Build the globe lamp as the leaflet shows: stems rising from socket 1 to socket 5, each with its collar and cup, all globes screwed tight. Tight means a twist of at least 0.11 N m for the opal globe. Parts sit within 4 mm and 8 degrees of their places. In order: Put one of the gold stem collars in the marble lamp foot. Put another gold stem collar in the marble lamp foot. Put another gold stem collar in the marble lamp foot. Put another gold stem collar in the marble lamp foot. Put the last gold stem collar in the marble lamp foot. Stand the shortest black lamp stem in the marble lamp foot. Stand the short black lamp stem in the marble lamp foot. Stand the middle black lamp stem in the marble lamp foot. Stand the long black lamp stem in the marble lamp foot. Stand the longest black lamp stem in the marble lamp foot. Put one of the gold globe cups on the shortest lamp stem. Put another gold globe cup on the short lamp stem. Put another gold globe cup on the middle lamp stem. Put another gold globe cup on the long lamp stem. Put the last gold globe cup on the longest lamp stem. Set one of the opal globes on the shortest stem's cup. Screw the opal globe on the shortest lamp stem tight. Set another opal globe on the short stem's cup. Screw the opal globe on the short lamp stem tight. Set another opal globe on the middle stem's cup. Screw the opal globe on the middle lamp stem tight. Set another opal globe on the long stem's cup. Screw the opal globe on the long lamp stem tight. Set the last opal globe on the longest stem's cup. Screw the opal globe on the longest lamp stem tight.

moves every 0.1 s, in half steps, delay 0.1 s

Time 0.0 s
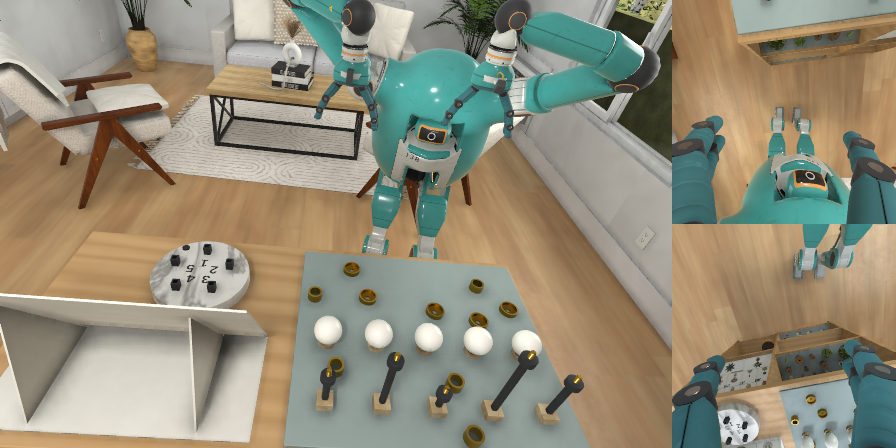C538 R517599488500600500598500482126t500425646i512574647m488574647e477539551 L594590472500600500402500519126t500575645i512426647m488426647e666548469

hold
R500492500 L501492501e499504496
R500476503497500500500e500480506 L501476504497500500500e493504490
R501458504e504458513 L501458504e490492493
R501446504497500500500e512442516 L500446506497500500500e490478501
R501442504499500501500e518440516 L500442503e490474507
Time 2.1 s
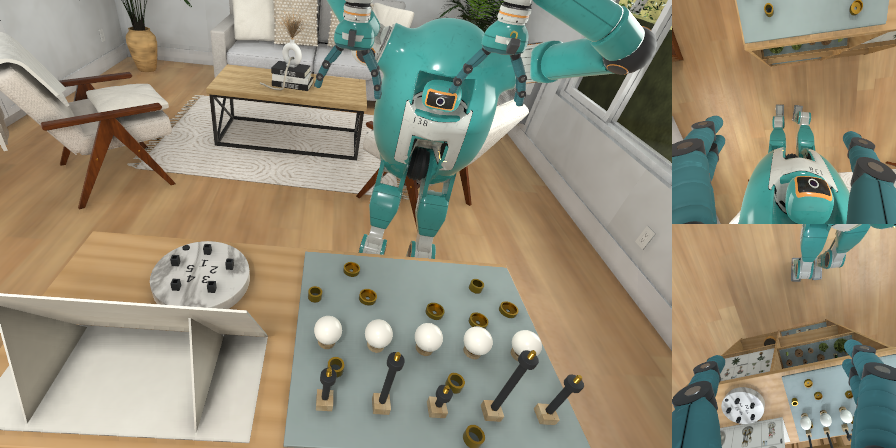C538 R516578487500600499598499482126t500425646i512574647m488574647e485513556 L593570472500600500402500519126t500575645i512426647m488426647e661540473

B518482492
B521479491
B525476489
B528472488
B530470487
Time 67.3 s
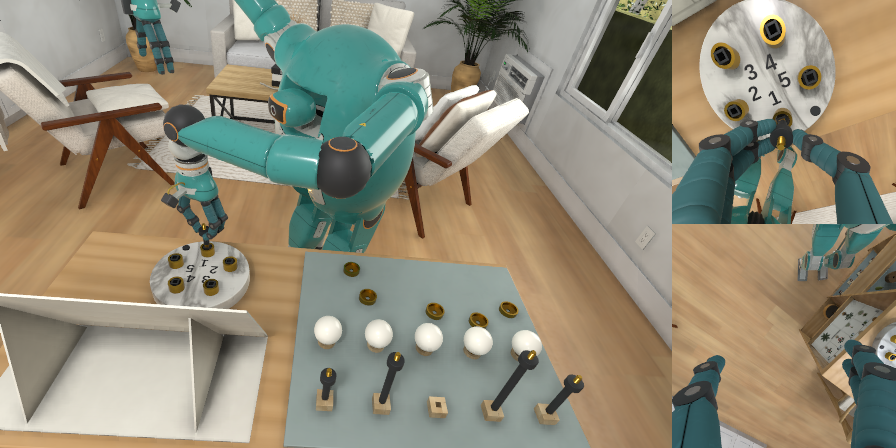C538 R394578504500600499566499425126t500425646i512574647m488574647e415521576 L442637412503600499410503544015t500516645i512484646m488484646e509575383

L500508500
L500508500
L500506500
hold
hold
L500500500t500493497i500506498m500506498
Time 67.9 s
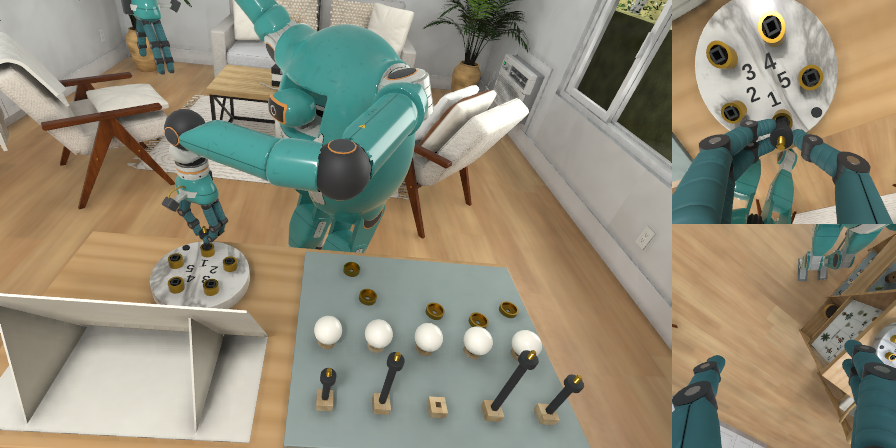C538 R394578504500600499566499425126t500425646i512574647m488574647e415521576 L442639412503600499410503544015t500516645i512484646m488484646e509576384

Lt500501500i500500501m500501500
L500498500t500502500i500498500m500498500
L500492500t500502500i500497500m500497500
L501470501t500503500i500496500m500496500
L507448499t500509500i500491500m500492500
L526442492t500510500m500491500
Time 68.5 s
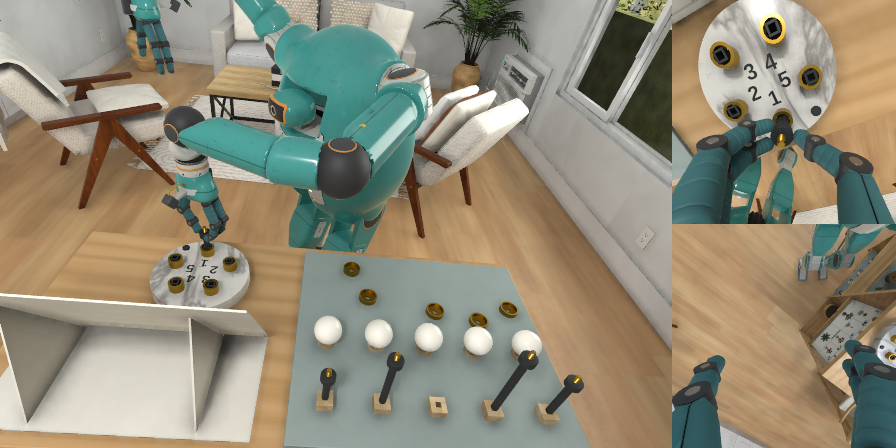C538 R394578503500600499566499425126t500425646i512574647m488574647e415521576 L442637412503600499411503545020t500519645i512481646m488482646e509575383

L550444483
L577456474i500497500
L601470468
L611486464503500500500e618476474
L613496460
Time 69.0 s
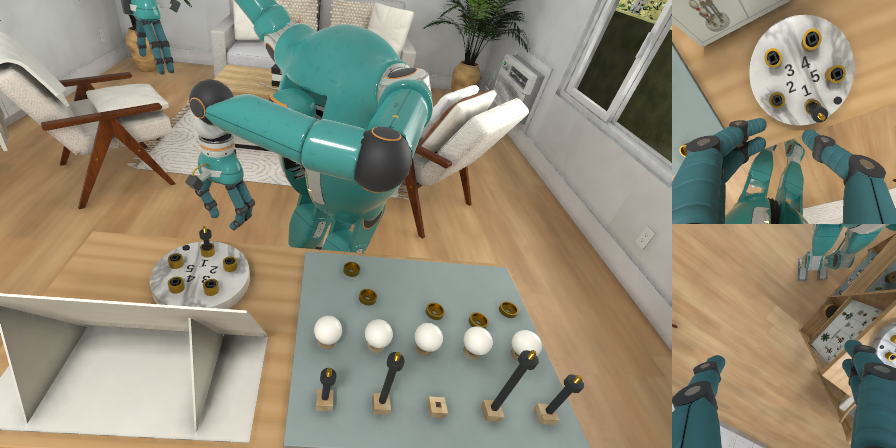C538 R394578504500600499566499425126t500425646i512574647m488574647e415521576 L459622407502600498410503544039t500529645i512473646m488473646e526567378

L609502450
L601500438500500500500
L591500425
L580502413
L567502402
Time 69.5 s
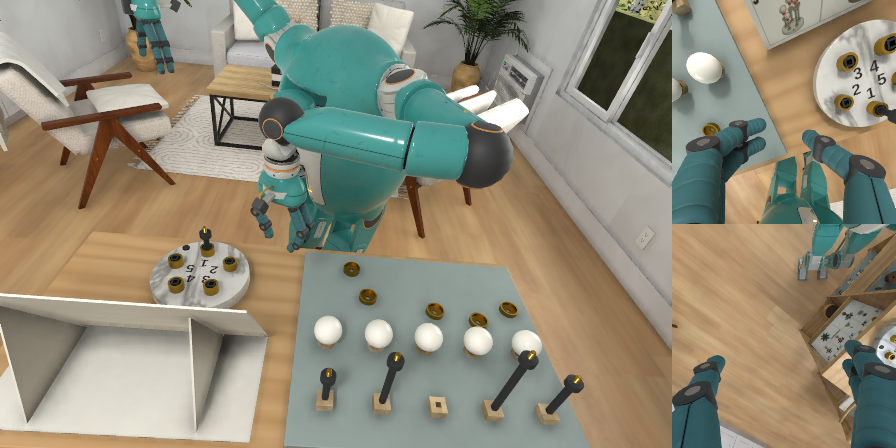C538 R394578504500600499566499425126t500425646i512574647m488574647e415522576 L486622394501600499410501544039t500529645i512473646m488472646e560561377

L556502396500498500500
L546502388
L536502386500500500500
L530504383e500500500
L527506386
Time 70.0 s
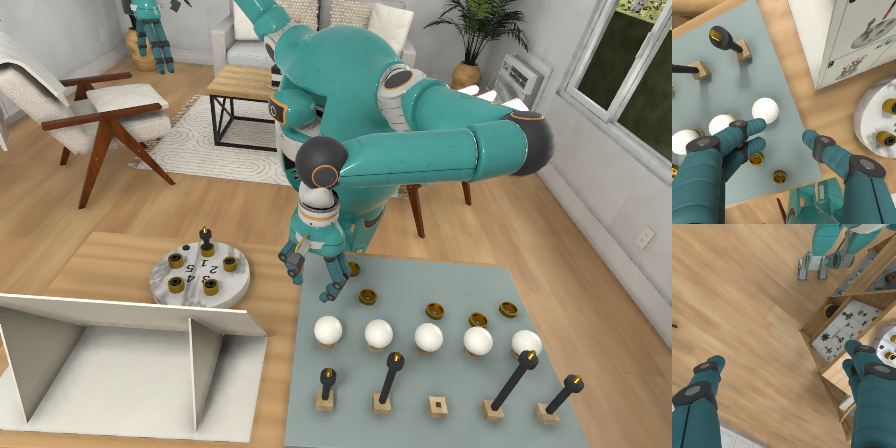C538 R394578504500600499566499425126t500425646i512574647m488574647e415522576 L503622362501600500410501544039t500529645i512473646m488472646e574558382

L523512393499500501500
L523520404
L516526430
L507528458
L502518482
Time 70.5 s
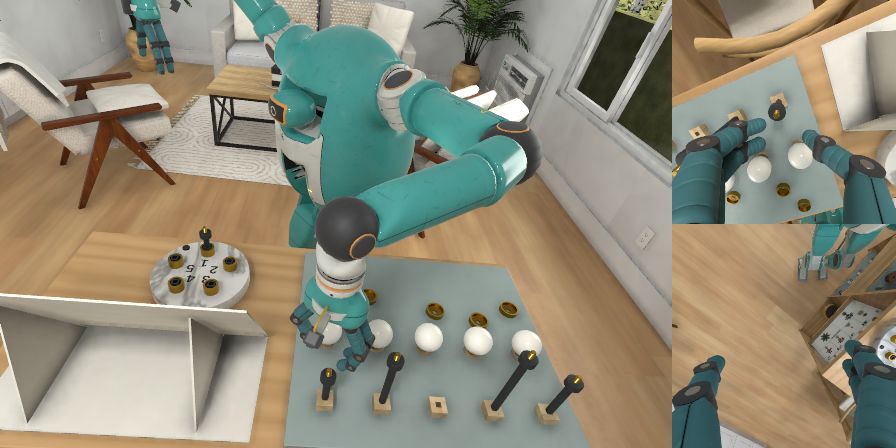C538 R394578503500600499566499425126t500425646i512574647m488574647e415521576 L510627335500600501410500544039t500529645i512473646m488472646e569562380

hold
L500502500
hold
hold
hold
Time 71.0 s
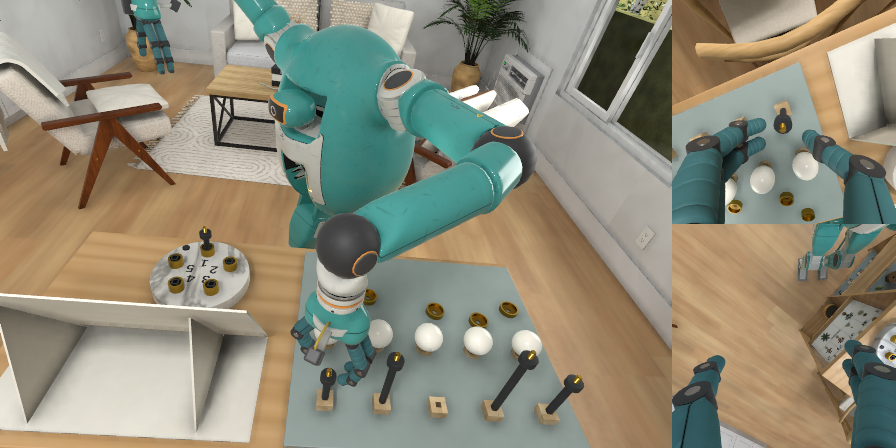C538 R394578504500600499566499425126t500425646i512574647m488574647e415521576 L510629333500600500410500544039t500529645i512473646m488472646e568563379

L497518500
L497534500501500501500
L499538499
L499530499
L500516500
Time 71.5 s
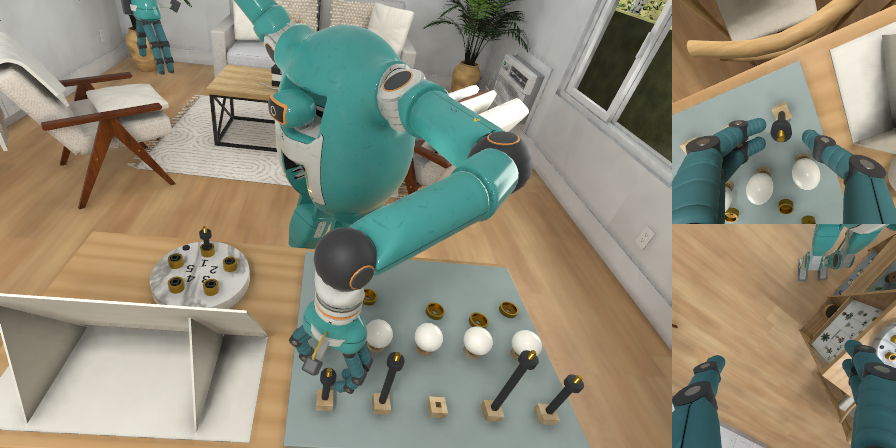C538 R394578504500600499566499425126t500425646i512574647m488574647e415521576 L510635333500600501410500544039t500529645i512473646m488472646e567566379

hold
L500500500
hold
Lt500497500i500503500m500503500
L500500500500502500500t500489500i500511500m500511500
L501500499
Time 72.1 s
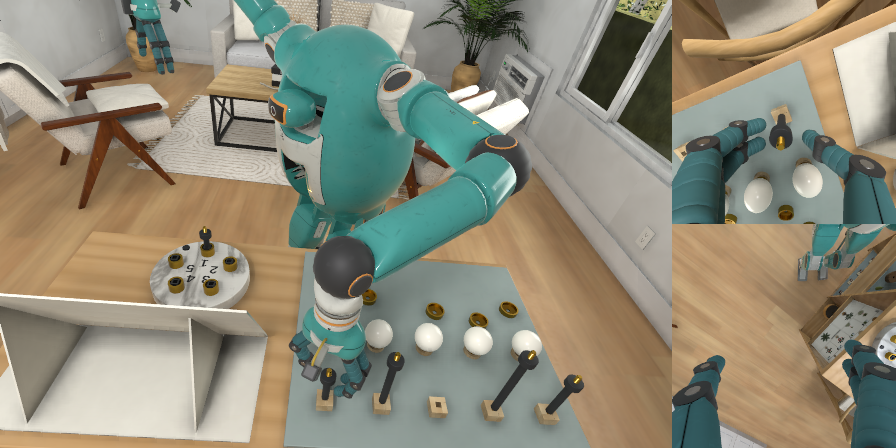C538 R394578504500600499566499425126t500425646i512574647m488574647e415521576 L510637332500600501410500544039t500528645i512473646m488473646e567567379

Lt500489500i500511500m500511500
L500500500500498500500t500498500i500501500m500501500
Lt500494498i500505499m500504499
Lt500488495i500509497m500508497
Lt500485494i500512496m500512496
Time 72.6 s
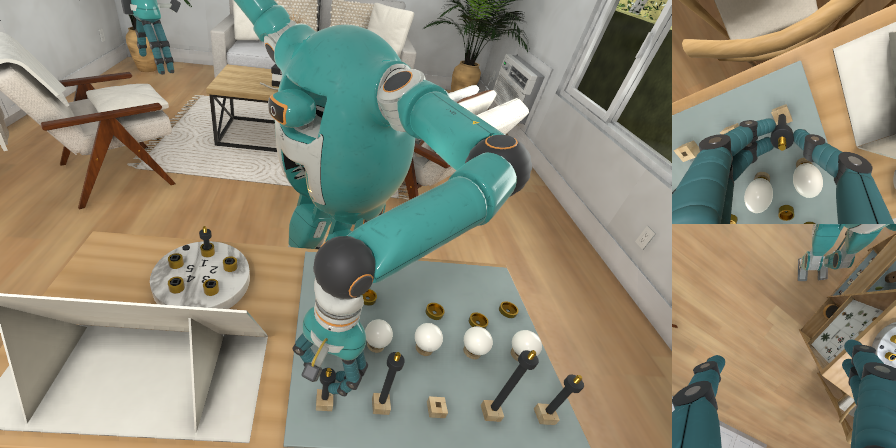C538 R394578504500600499566499425126t500425646i512574647m488574647e415521576 L510637332500600501410500544019t500518645i512483646m488482646e567567379

L500496500t500487495
L500474500t500486495i500512496m500512496
L499450501
L494432517
L489426535t500486494
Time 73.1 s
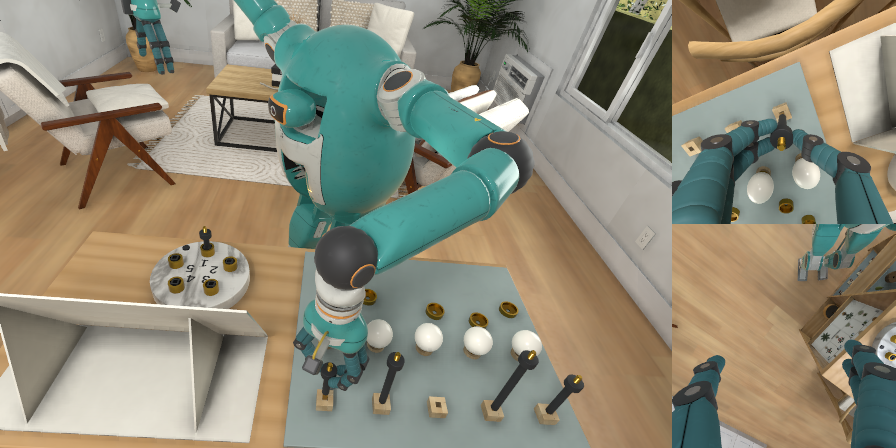C538 R394578503500600499566499425126t500425646i512574647m488574647e415521576 L510631332500600500410500544015t500516645i512484646m488484646e567565379

L477426560
L468436583
L463448595
L462458599
L456466602e489482500
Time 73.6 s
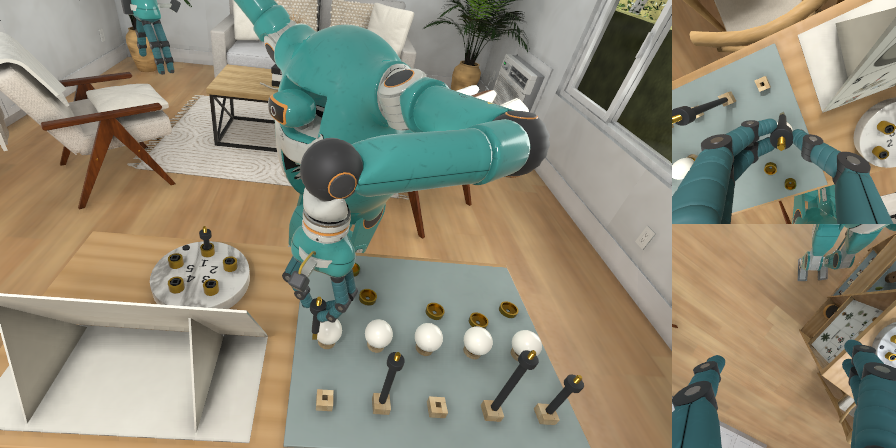C538 R394578504500600499566499425126t500425646i512574647m488574647e415521576 L503613350500600500410500544015t500516645i512484646m488484646e571557381

L449472603
L439482599
L432492594500498500500
L424504588
L417514581
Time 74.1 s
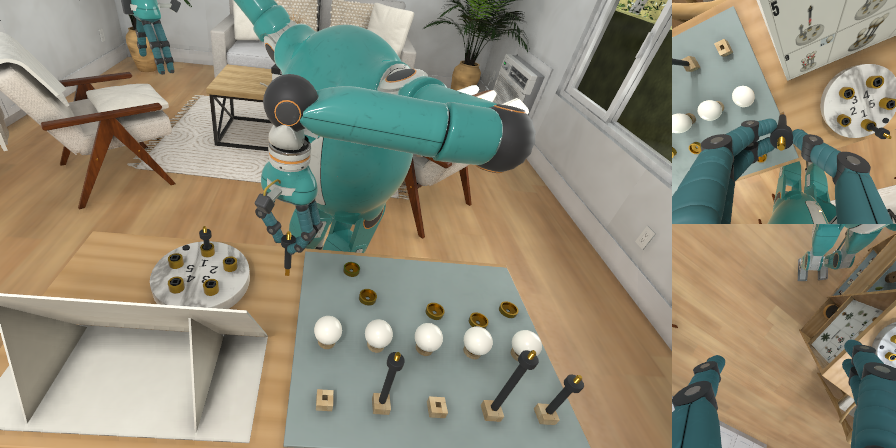C538 R394578504500600499566499425126t500425646i512574647m488574647e415521576 L488607378500600499410500543015t500516645i512484646m488484646e562556379

L410526571503500500500
L409536561e400522496
L416544554
L428546546
L450546531
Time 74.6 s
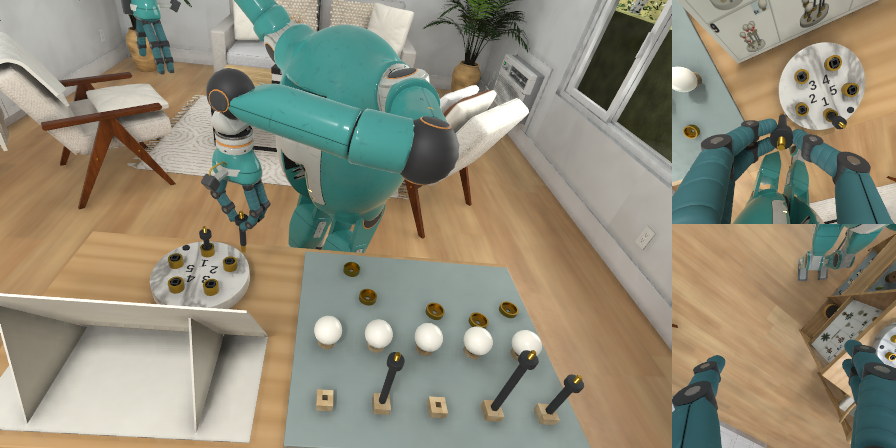C538 R394578504500600499566499425126t500425646i512574647m488574647e415521576 L464615397500600500410500543015t500516645i512484646m488484646e535562376

L473538518
L490522507
hold
hold
hold
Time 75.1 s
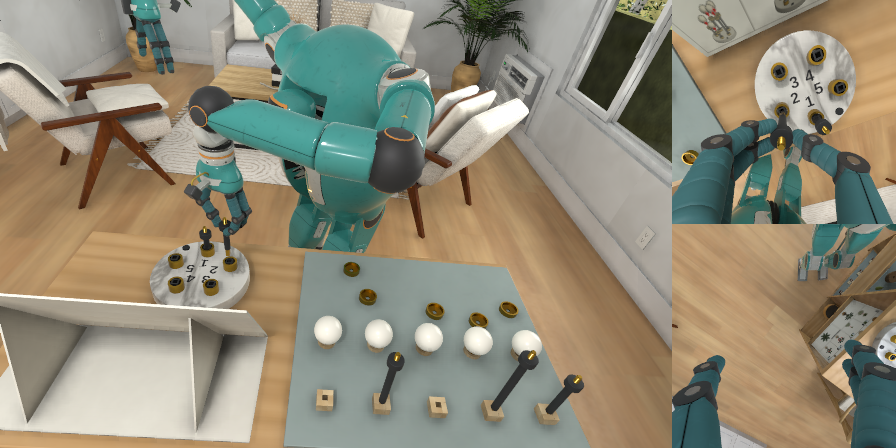C538 R394578504500600499566499425126t500425646i512574647m488574647e415521576 L456623402500600500410500543015t500516645i512484646m488484646e527567377

hold
L500504500
L500508500499502499500
L500512500496504498500
L500512500
L501510501
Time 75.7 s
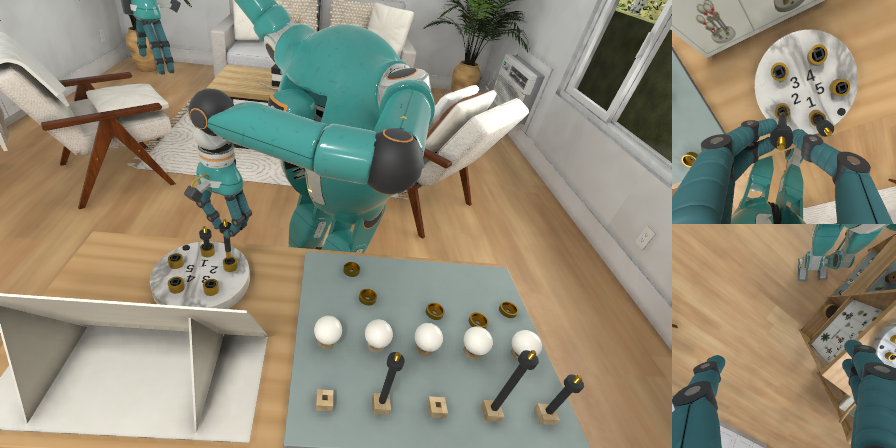C538 R394578504500600499566499425126t500425646i512574647m488574647e415521576 L457624402500600499410501544015t500516645i512484646m488484646e526567377

L501510501
L500510500
L500510500
L499508499
L500508500
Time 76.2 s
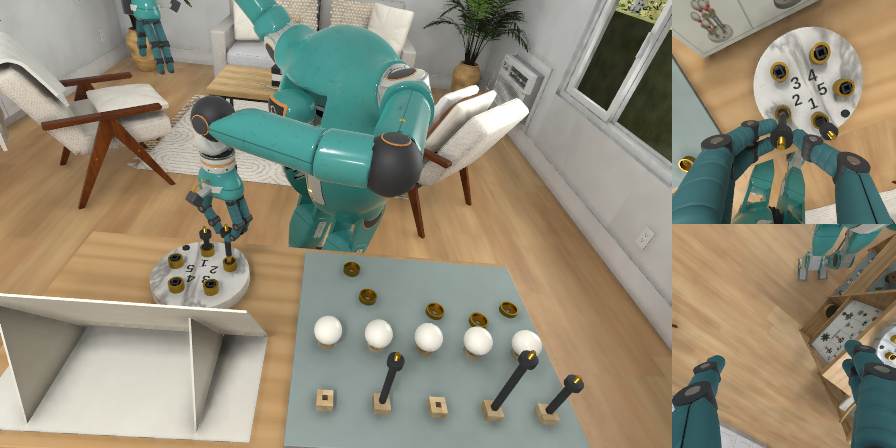C538 R394578504500600499566499425126t500425646i512574647m488574647e415521576 L457627402500600499410501545015t500516645i512484646m488484646e527569377

L500510500
L500510500
L500510500
L500510500
L500510500
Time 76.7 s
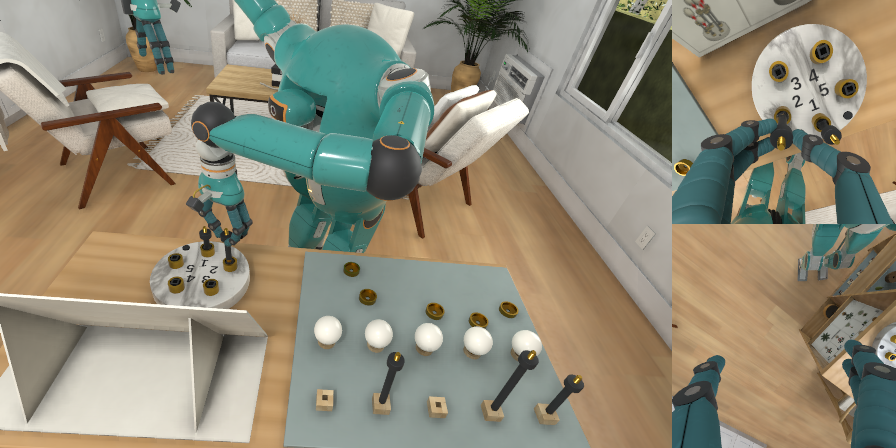C538 R394578504500600499566499425126t500425646i512574647m488574647e415521576 L457630402500600499410501545015t500516645i512484646m488484646e526570377

L500508500
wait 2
Lt500490496i500509496m500509497
Lt500497499i500503499m500503499
L500496500t500501500i500499500m500499500
L500492500t500502500i500498500m500498500
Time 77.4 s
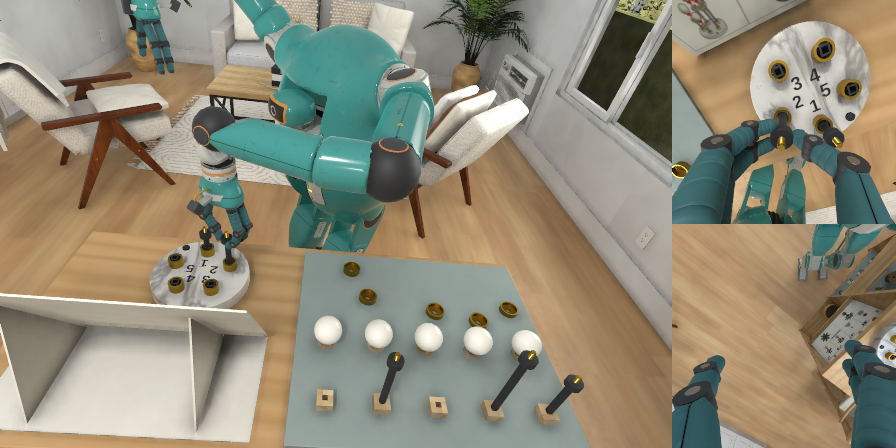C538 R394578504500600499566499425126t500425646i512574647m488574647e415521576 L457632402500600499410501545016t500516645i512484646m488484646e526571377

L501472499t500503500i500497500m500497500
L507452499t500504500i500496500m500496500
L527442494t500510500i500490500m500490500
L553446486m500492500
L581456478
